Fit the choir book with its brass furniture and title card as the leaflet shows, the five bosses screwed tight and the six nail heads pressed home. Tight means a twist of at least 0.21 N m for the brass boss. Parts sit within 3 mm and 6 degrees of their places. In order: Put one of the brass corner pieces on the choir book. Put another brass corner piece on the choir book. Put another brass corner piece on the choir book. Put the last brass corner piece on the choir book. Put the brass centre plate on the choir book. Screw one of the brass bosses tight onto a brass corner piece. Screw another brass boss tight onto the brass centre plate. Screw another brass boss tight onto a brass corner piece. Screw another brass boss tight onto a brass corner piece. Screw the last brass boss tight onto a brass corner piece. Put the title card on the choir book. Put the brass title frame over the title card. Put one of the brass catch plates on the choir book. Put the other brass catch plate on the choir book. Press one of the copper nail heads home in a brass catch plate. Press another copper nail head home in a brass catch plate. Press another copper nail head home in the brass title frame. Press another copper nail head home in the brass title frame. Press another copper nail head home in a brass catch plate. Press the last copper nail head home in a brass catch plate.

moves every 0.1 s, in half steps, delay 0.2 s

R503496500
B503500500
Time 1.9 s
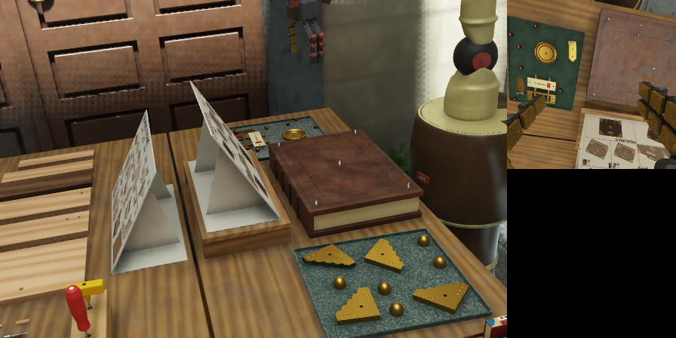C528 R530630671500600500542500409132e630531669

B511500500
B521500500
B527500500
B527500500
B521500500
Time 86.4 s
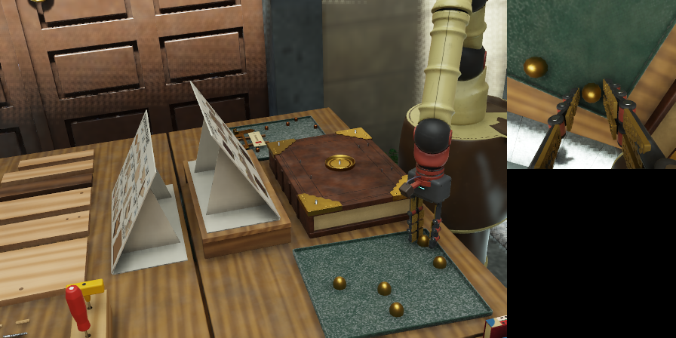C528 R593711543500600501439499579029e620558601

hold
hold
R501496504500500500495
hold
hold
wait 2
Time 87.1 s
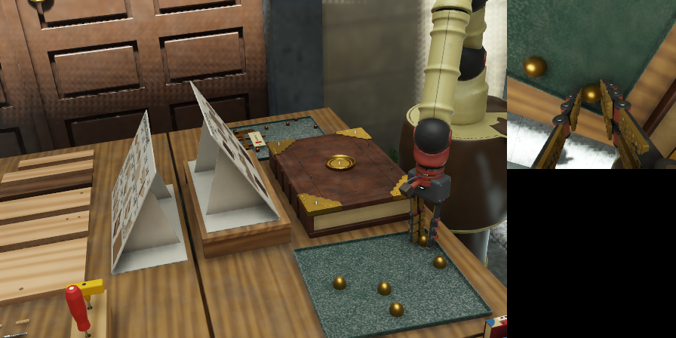C528 R593711543500600501439499579028e620558601

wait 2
R501472502
R501446502
R500414503
R502400506
R501392507
R500396510500500500500
R497412531
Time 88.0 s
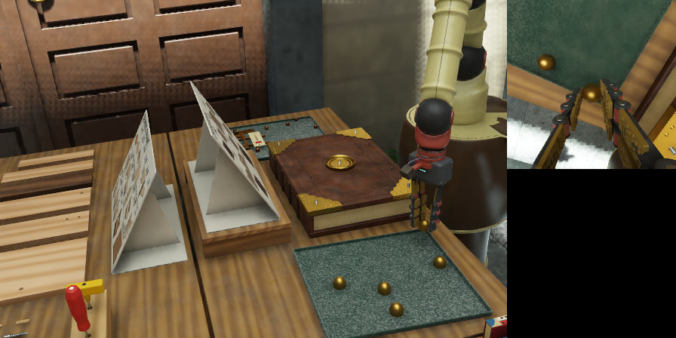C528 R593692544500600500439500579028e625548612

R495434558
R497466588
R495486602
R496500606
R495502602
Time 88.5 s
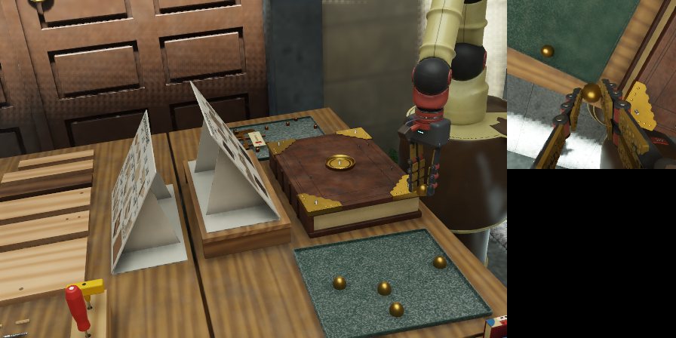C528 R592678556500600500439500579028e629539628

R498508592
R497516579e499492521
R498530551
R499538524
R502530509
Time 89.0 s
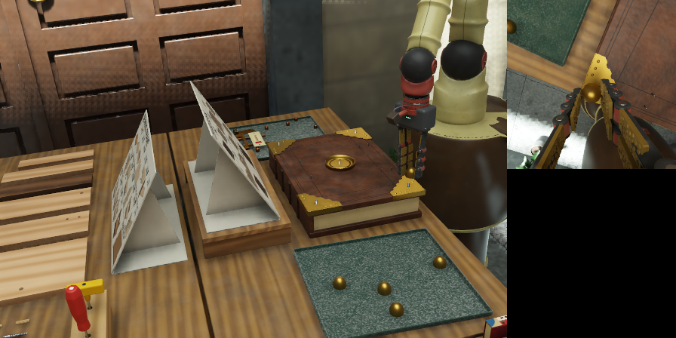C528 R591681579500600500439500579028e631535638

hold
hold
hold
hold
R500498500
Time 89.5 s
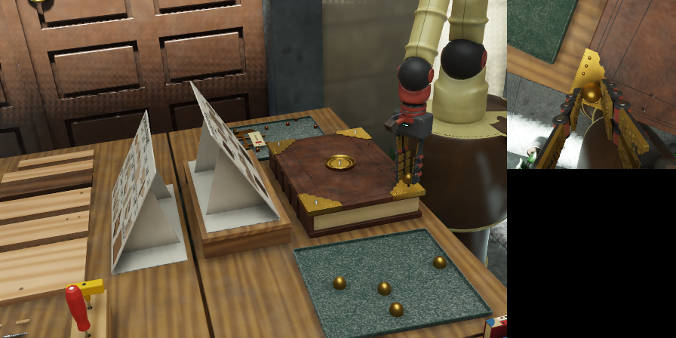C528 R591686581500600500439500579028e630537636

R502500499
R503502500
R501504502
hold
R501502502
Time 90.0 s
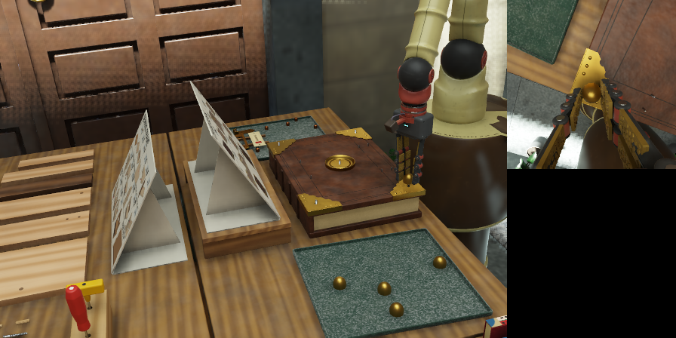C528 R591688580500600500439500579028e629537635

R501502502
R503502503
R503500503
hold
hold
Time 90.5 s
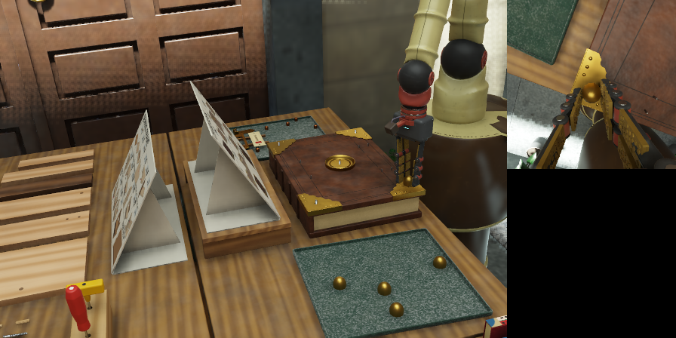C528 R591689580500600500439500579028e629538634

hold
R500498503
R500500503
R500500503
R500500503
R500500503
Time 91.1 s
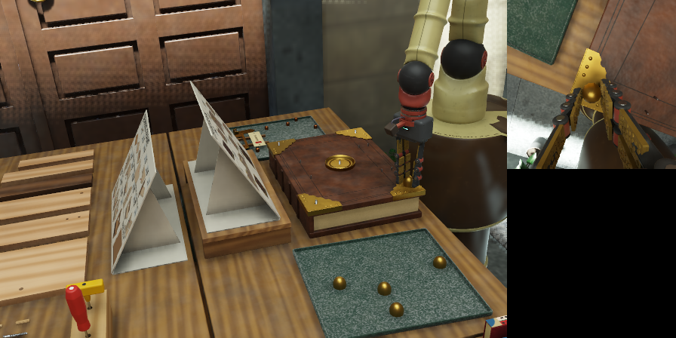C528 R591689580500600500439500579028e628538634

R501500502
hold
hold
R500500503500542500500
R500500503500584500500
R498500501500606500500
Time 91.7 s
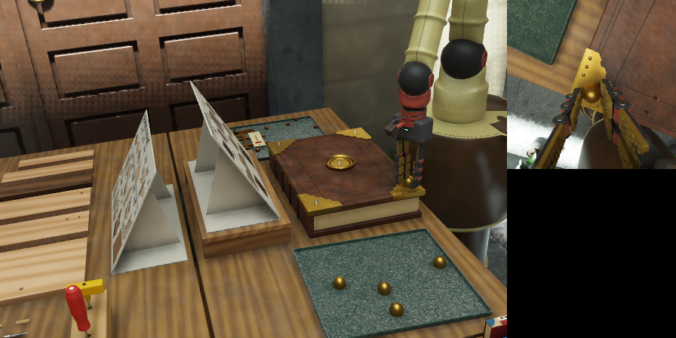C528 R591690580500600500440500580028e628538633

R500500500500608500500
R498500501498608501500
R498500501498608501500
R500500503500608500500
R500500503500608500500
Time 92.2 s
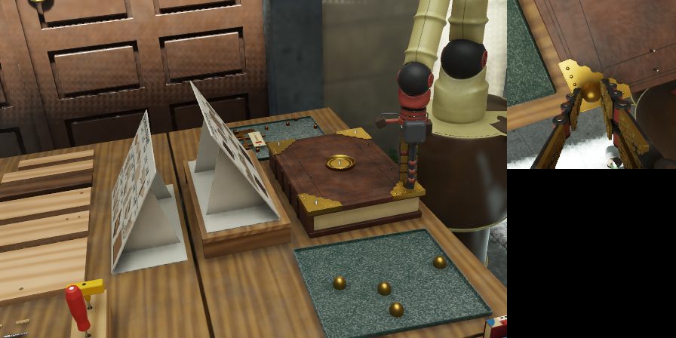C528 R591690580500600500526500596028e628538633

R500500503500608500500
R500500503500602500500
R501500502500568500500
hold
hold
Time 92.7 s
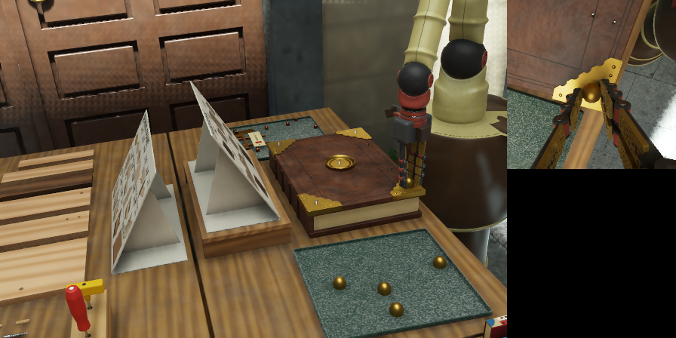C528 R591690580500600500592500539028e628538633

hold
R501500504500542500500
R501500504500584500500
R501502504500606500500
R501502504500608500500
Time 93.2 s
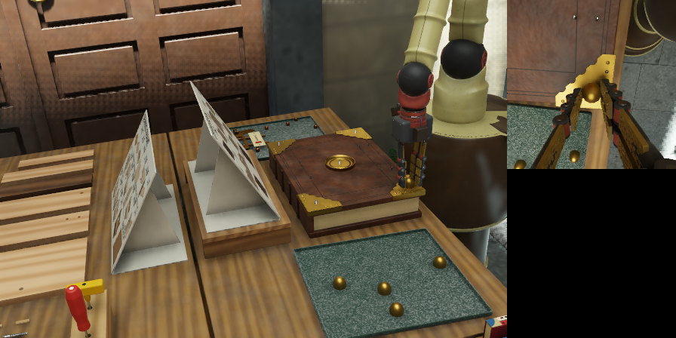C528 R591690580500600500600500508028e628538633

R503502503500610500500
R503502503500610500500
R503502503500608500500
R501502502500608500500
R501502502498608501500
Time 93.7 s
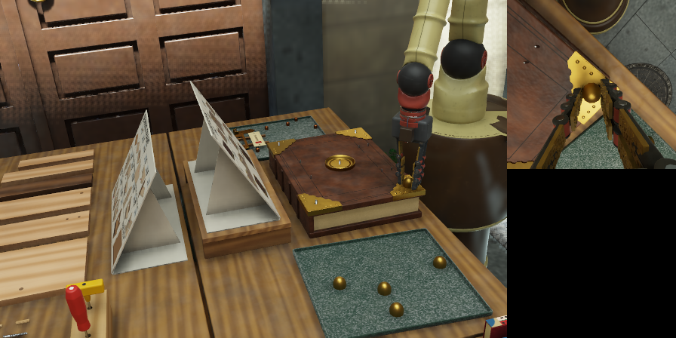C528 R591690580500600500571500430028e628538633

R501502502498602501500
R501502502498566501500
R501502502499528498500
hold
hold
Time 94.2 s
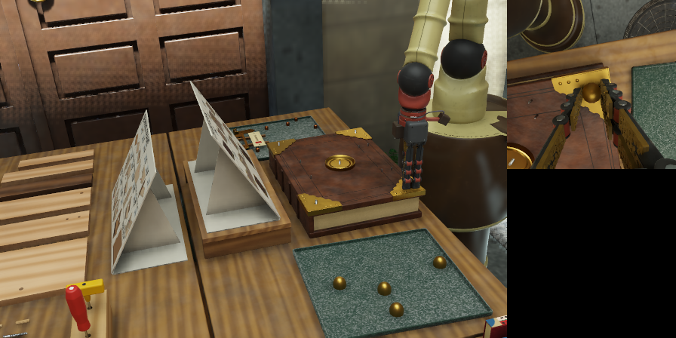C528 R591690580500600500504500400028e628538633

R503502500498542501500
R503502500498584501500
R503502500498606501500
R503502500499608498500
R503502500497608500500
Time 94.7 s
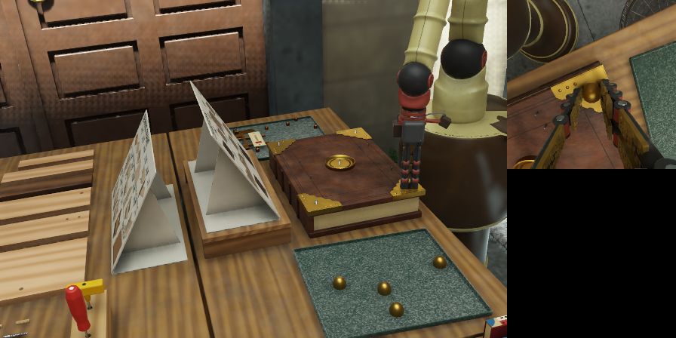C528 R591690580499600500467500406028e628538633

R503502500498608501500
R503502500498608501500
R503502500500608500500
R503502500497608500500
R503502500498602501500
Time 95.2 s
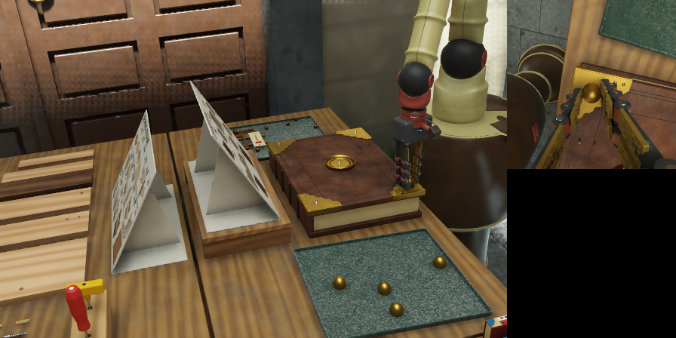C528 R591690580500600501404500471028e628539633

R503502500498568501500
hold
hold
hold
R501500502499500498500
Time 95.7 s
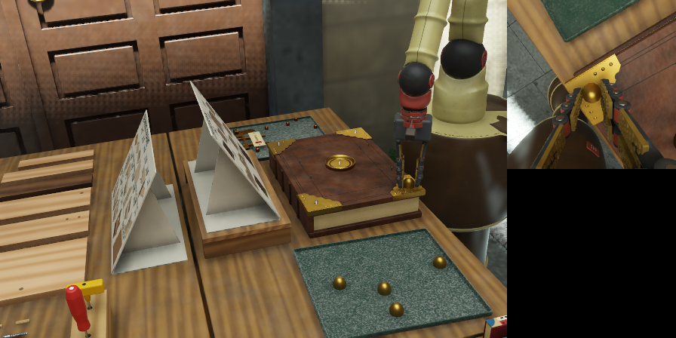C528 R591690580499600501404499528028e628538633

R501500502499500498514
R501498502499500498510
hold
hold
hold
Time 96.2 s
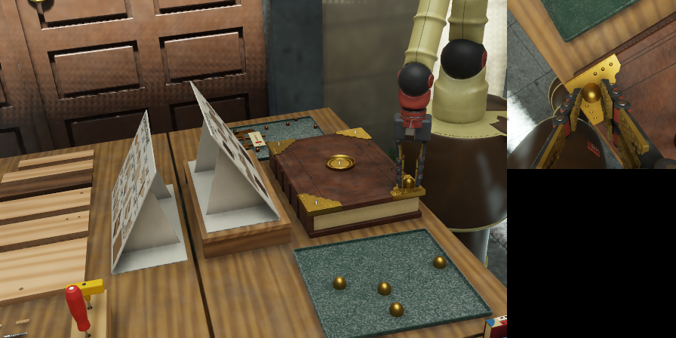C528 R591690580500600501404500528028e628538633

hold
hold
hold
R500498503500492500500
R500498503500456500500
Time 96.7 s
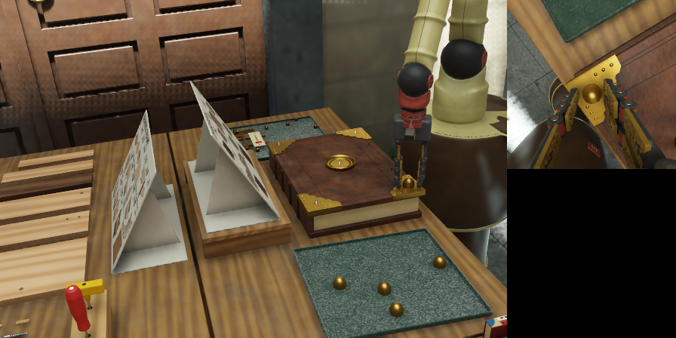C528 R591690580500600500404500528038e628538633

R500496503500414500500
R500494503498390501500
R500496503498386501500
R503496503500386500500
R503496503500386500500
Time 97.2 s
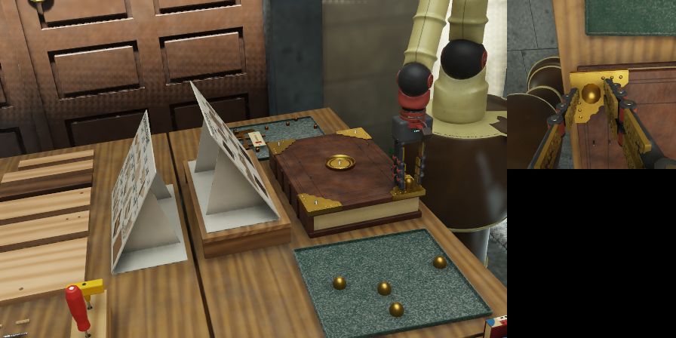C528 R591690580500600500408500460038e628538634

R501496502500386500500
R500496503500386500500
R500496503500384500500
R500496503500384500500
R500496503500386500500
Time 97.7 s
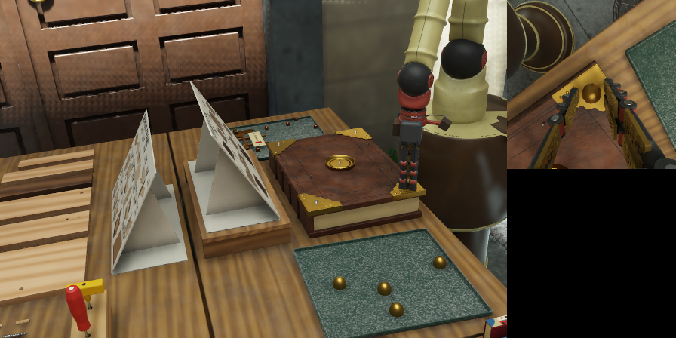C528 R591690580500600500485500401038e628538634

R500496503500386500500
R501496502500386500500
R501496502500386500500
R501498502500386500500
R500498503500384500500
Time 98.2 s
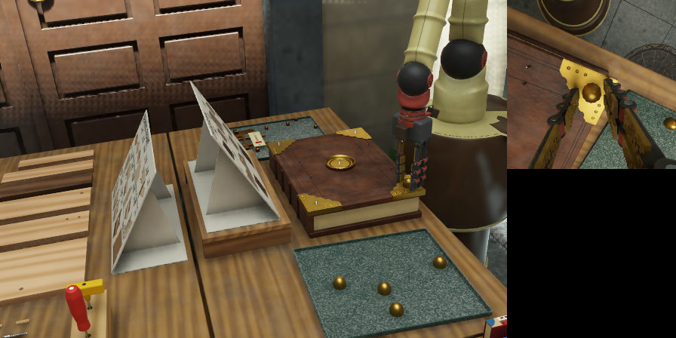C528 R591690580500600500582500443038e628538634

R500498503500384500500
R500496503500386500500
R503496503500386500500
R503496503498386501500
R503498503498386501500
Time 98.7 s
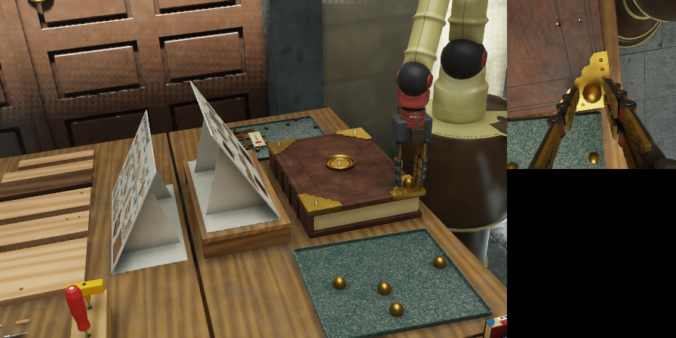C528 R591690580500600500595500530038e628538634

R501498504500386500500
R500496503500384500500
R501496502500384500500
R501496502500386500500
R503498503500386500500
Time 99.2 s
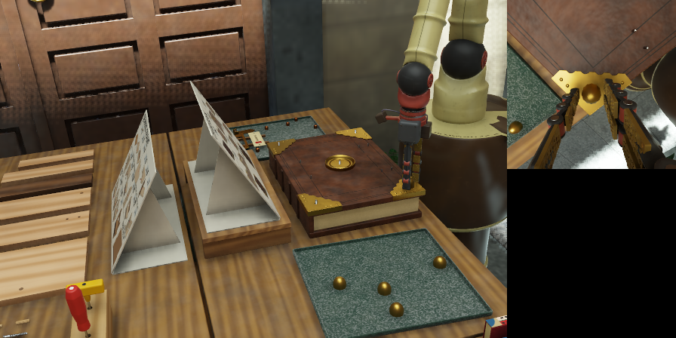C528 R591690580500600500525500597038e628538634

R500496503500386500500
R501498504500392500500
R501496502500430500500
hold
R501496502
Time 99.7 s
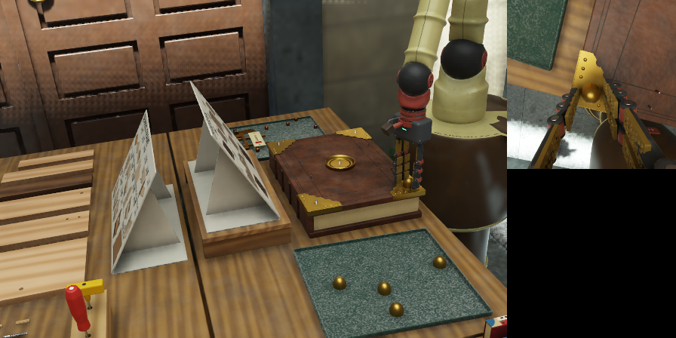C528 R591690580500600501440499580038e628538634

hold
R501498504500500500486
hold
hold
hold
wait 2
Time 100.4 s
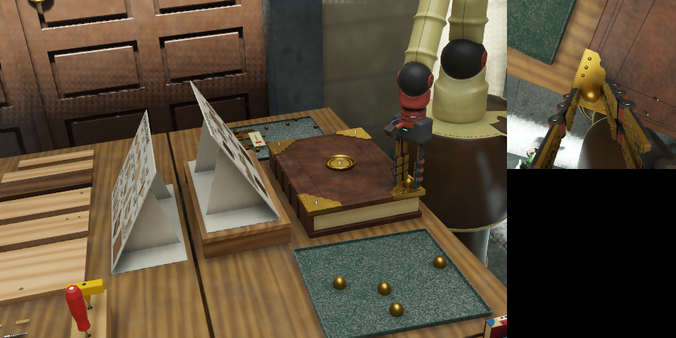C528 R591690580500600501439499579031e628538634

hold
hold
R500496503498500501495
hold
hold
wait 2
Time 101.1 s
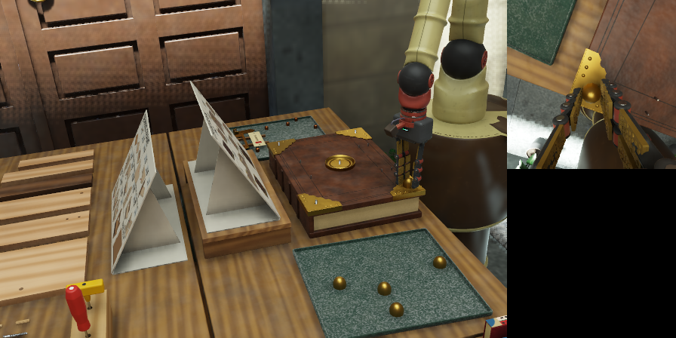C528 R591690580500600500439499579028e628538634

hold
R500496503500542500500
R500496503499586498500
R500496503500610500500
R500496503500610500500
R500496503500610500500
R503496503500612500500
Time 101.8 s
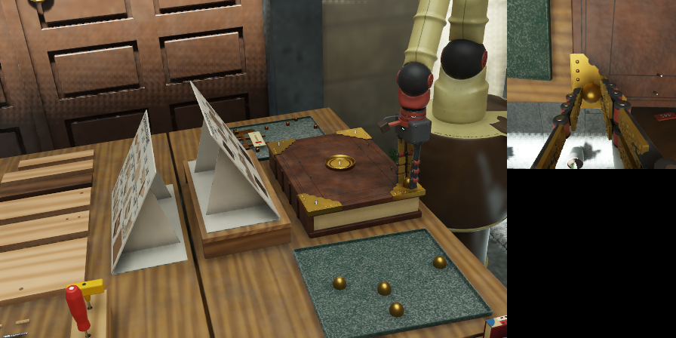C528 R591690580500600500491500600028e628538634

R503496503500612500500
R503496503500610500500
R501496504500610500500
R500496503500610500500
R501496504500610500500
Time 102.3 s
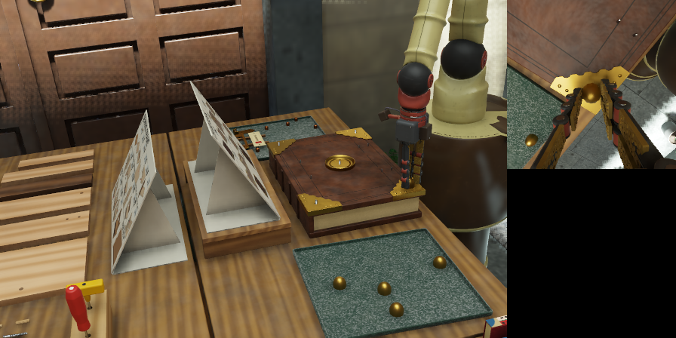C528 R591690580500600500583500556028e628538634

R501496504500610500500
R501496504500610500500
R500496503500610500500
R500496503500610500500
R500496503500610500500
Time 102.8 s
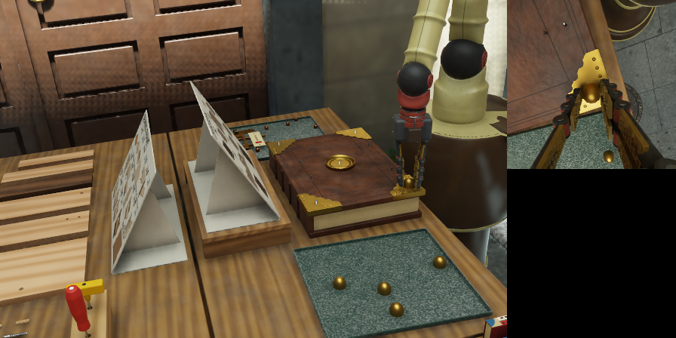C528 R591690580500600500596500472028e628538634

R500498503500610500500
R501498504500604500500
R501498504500568500500
R501498502500528500500
hold
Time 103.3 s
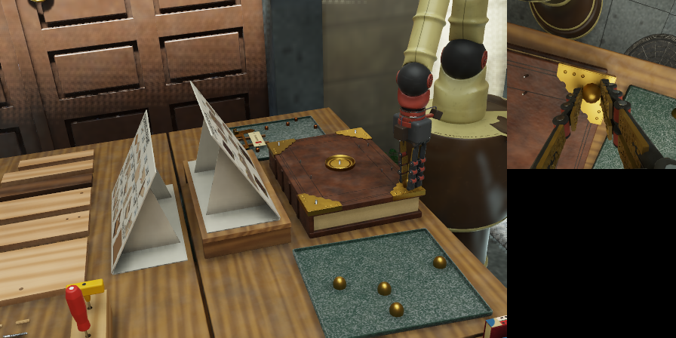C528 R591690580500600500535500406028e628539634

hold
R500498503501542502500
R500498503501582502500
R500498503500604500500
R500498503500600500500
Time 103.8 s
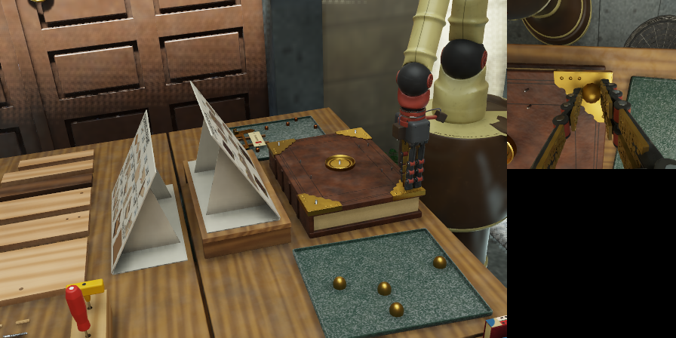C528 R591690580500600500512500401028e628539634

R500498503500566500500
hold
hold
hold
R500498503500542500500
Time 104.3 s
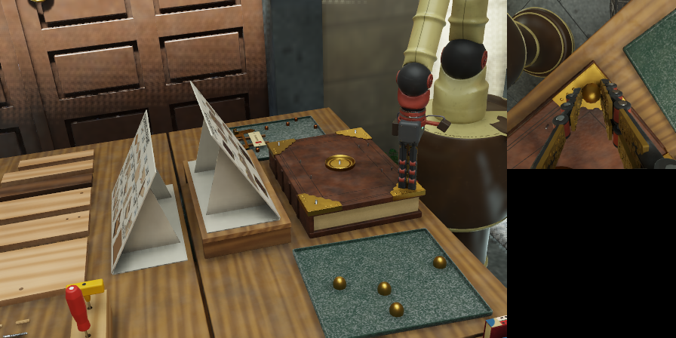C528 R591690580500600500457500410028e628539634

R500498503500584500500
R500498503500606500500
R500498503501600502500
R500498503501564502500
R500498503500526500500
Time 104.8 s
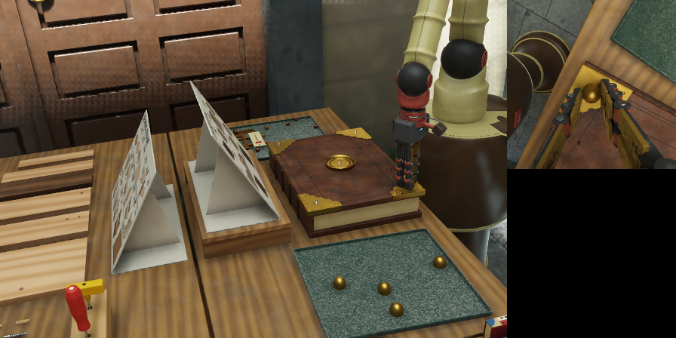C528 R591690580500600500416500446028e628539634

hold
hold
R500498503500540500500
R501498502500582500500
R500498503500606500500
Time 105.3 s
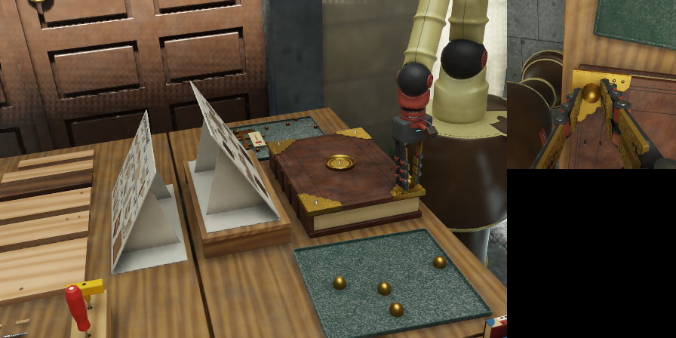C528 R591690580500600500406500465028e628539634

R500498503500600500500
R500498503500564500500
R500498503500526500500
hold
hold
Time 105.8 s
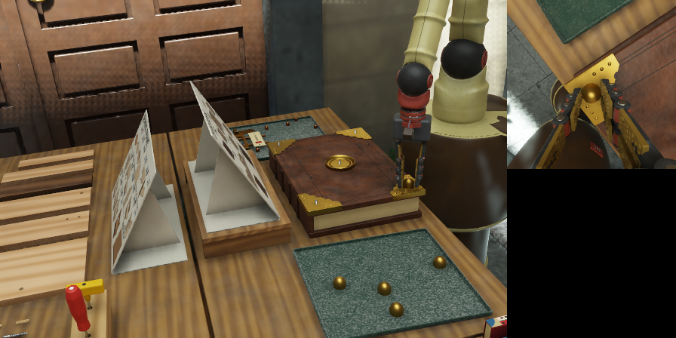C528 R591690580500600500407500536028e628539634

hold
R501496502500500500514
R501496502500500500511
hold
hold
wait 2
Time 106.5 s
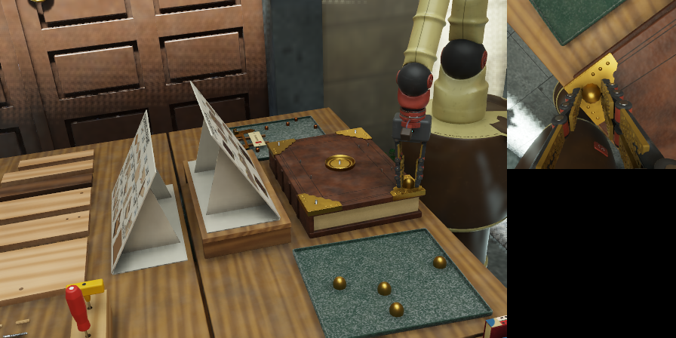C528 R591690580500600500407500537039e628539634

R501496504500492500500
R500496503500454500500
R500498503500412500500
R501498502498388501500
R501498502498384501500
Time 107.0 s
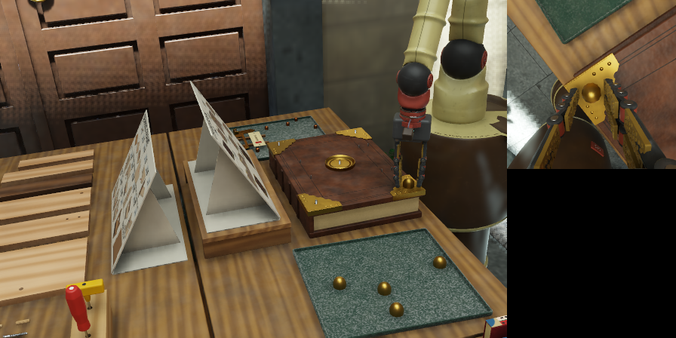C528 R591690580500600500401500517039e628539634

R501496502500384500500
R501496504500384500500
R500496503500384500500
R500496503500384500500
R501496502500382500500
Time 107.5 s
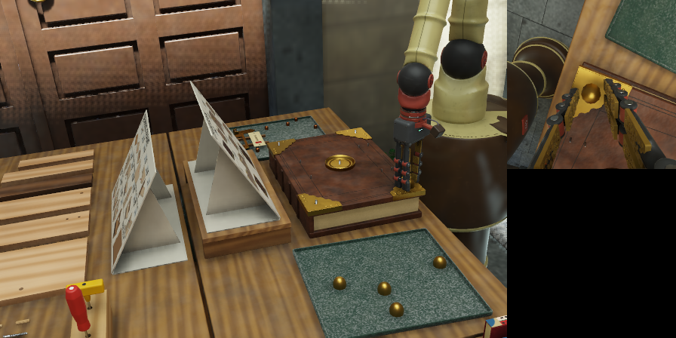C528 R591690580500600500442500419039e628539634

R503498503500382500500
R503498503500384500500
R501496504500384500500
R500496503500384500500
R500496503500384500500
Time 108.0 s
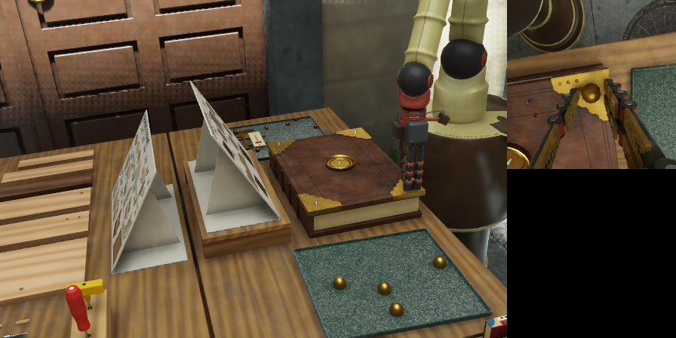C528 R591690580500600500540500408039e628539634

R500498503500384500500
R501498504500384500500
R503498503500384500500
R503496503500384500500
R501496502500384500500
